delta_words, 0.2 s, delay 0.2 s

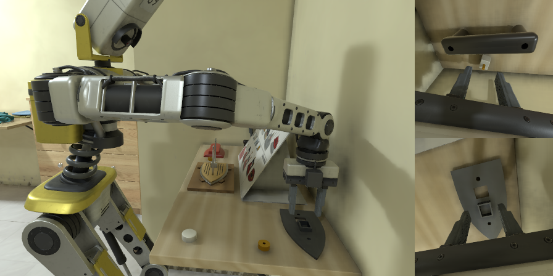R 242 312 550, 0 100 0, 99 0 -12, 50. L 254 291 1223, 17 96 23, -93 8 35, 42. Base. Camera 363, 0 24 97, 100 -2 0

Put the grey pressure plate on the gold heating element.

R right 3 down 26 tipaway 1 tipright 1 L right 0 B500500500
